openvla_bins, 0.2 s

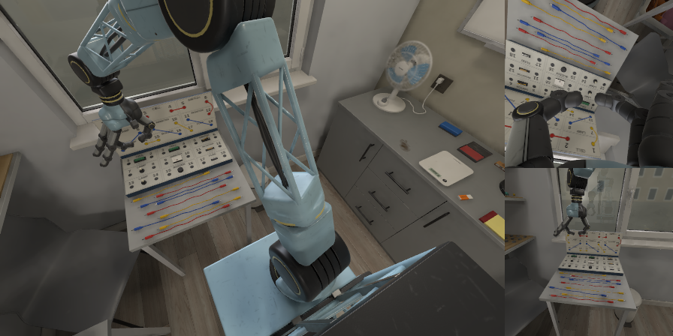R -419 -90 758, -4 63 77, -71 53 -47, 19, tips 0 -22 158, 30 122 160, 0 20 160, -30 122 160. Base. Camera 895, 0 -60 -80

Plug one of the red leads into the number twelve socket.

128 137 140 128 128 128 31 128 128 128 128 128 128 128 128 128 128 128 128 128 128 128
